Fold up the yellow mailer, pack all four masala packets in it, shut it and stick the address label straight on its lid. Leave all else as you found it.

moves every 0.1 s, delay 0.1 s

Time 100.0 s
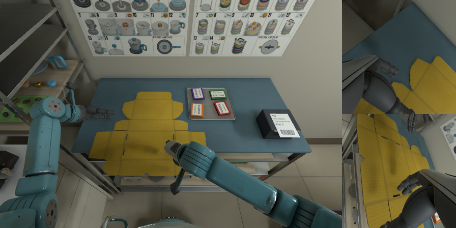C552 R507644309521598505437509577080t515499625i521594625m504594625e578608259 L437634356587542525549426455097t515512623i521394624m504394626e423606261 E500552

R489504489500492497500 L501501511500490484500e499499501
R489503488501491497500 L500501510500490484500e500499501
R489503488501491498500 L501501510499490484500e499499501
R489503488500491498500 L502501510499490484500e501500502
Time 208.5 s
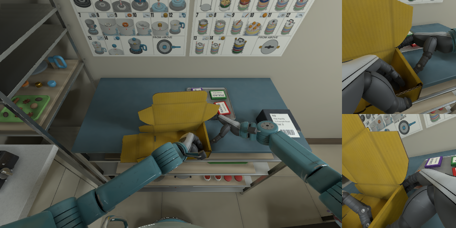C552 R536644341414544474471500596086t513495624i521596626m504596625e597596266 L529646320561579495505490401027t515477624i520436624m504434625e440610257 E500552

R501503501t504503501 L496506501502499504500t500506500i501489501
R500503500 L497506500502499505500i500491500
R500504500 L498505501502499505500t500502500i500494500
Ri499500499 L499504500i500495500
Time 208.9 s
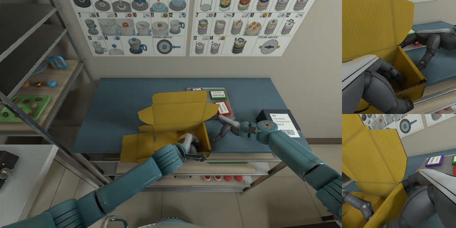C552 R537645341414544473470500595085t517497625i522597626m504596625e596596267 L527648320556583498507492401043t515482625i521425625m504424625e440610257 E500552

Rt499502500
Li500498500
Rt498502500 Li501500500
R499501500i500500501
R498500500t498501500 L503500501i500501500
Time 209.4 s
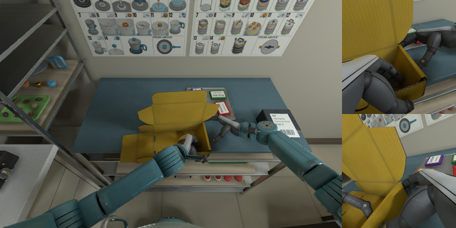C552 R537646341414544473470501595084t517498624i521597625m504596625e596596267 L527649320554584499508493401045t515483625i521421625m504424625e441610256 E500552

R497500500t498501500 L505500500i500501500
R496500500 L507500500i500502500
R495500500t499501500 L507500499
R495500500 L509500499i501502500
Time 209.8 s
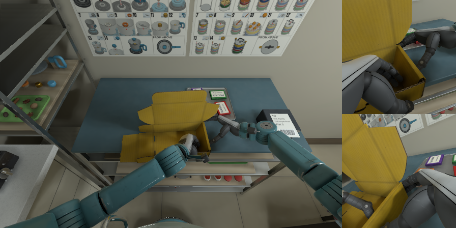C552 R536645341414544473470501596085t515497624i521597626m504596625e596596268 L528649320554584499509493401045t515483625i520423625m504424625e442610257 E500552

R494500500 L510500499
L509500498i502501501
Rt503506502 L507500498
Rt504507502
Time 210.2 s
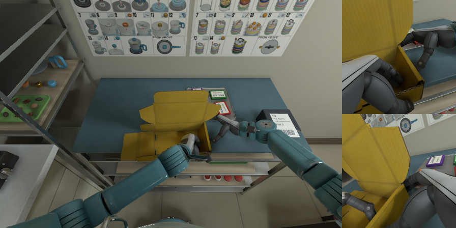C552 R536645341415544472470501595089t512493623i521597626m504596625e596596268 L529649321554584500510494401044t515483625i519424625m504424625e444610257 E500552

Rt505508502 Li503500501
Rt506509502
Rt506510502 Li504500500
Rt507510503 Li504500500
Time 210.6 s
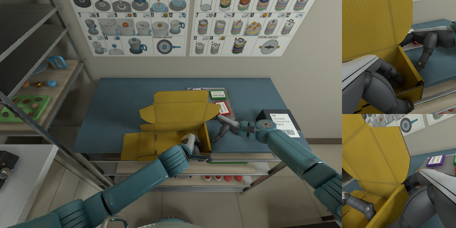C552 R536645341415544472469501595089t512493623i521597626m504596625e596596268 L529649321554584500510494401044t515483625i520425626m504424625e444610256 E500552

Rt507511503
Rt508512502
hold
Rt508512502
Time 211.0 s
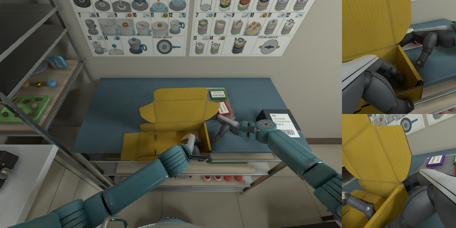C552 R536645341415544472469501595088t513494624i521597626m504596625e596596268 L529649321554584500510494401044t515483625i521424625m504424625e444610256 E500552

Rt508512502
Rt508513502i501499500
hold
hold
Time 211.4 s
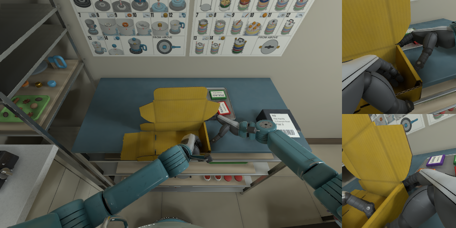C552 R536645341415544472469501595087t514495624i521598626m504596625e596596268 L529649321554584500510493401044t515483625i522424625m504424625e444610256 E500552

Rt508513502i500498500
Rt508514501
hold
Rt508514501
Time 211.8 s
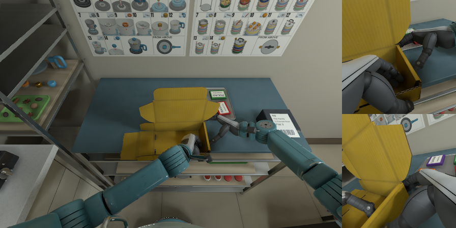C552 R536645341415544472469501595086t514496624i521597625m504596625e596596268 L529649321554584500510493401044t515483625i522424625m504424625e444610256 E500552

Li501502500
hold
Ri499497500
hold
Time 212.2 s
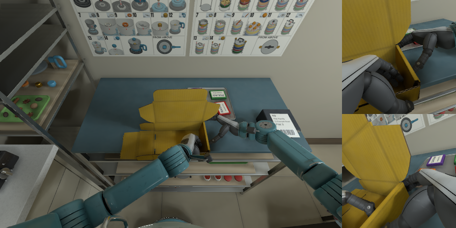C552 R536645341415544472469501595085t515497624i522598625m504597625e596596268 L529649321554584500510494401045t515483625i521423626m504424625e444610257 E500552

R495500501t508513502 L507500499i502503500
R494500501 L508500499
L509499498
R494500501 L508499498
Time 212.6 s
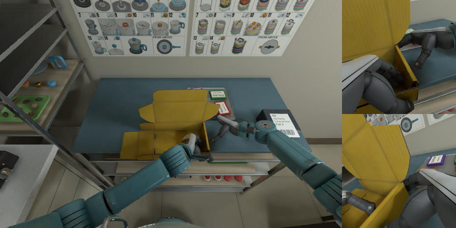C552 R536645341415544472469501595085t515497624i521597625m504597625e595596268 L530649321554584500510494401044t515483625i521424625m504424625e445610257 E500552

R494500500i500498501 L507499498i501503500
L508498499e502498505
Rt507512501
Li502503500
